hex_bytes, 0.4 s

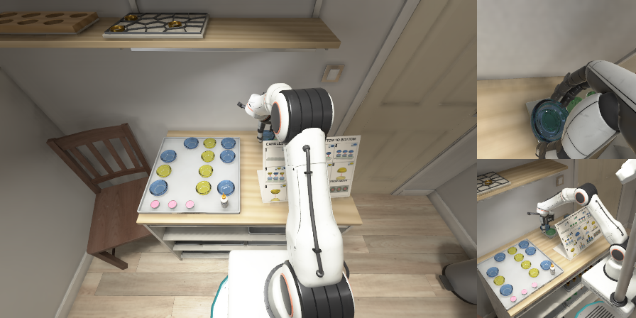R 157 717 760, 0 100 0, 71 0 71, 80, tips 22 14 176, 34 115 178, 9 115 178, -15 61 79, -31 60 72. Base. Head 0 50. Camera 828, 0 77 64, 100 0 0

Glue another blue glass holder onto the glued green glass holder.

578B048367F27FA7BD866800800800800800800800800800800800800800800800800800800800800
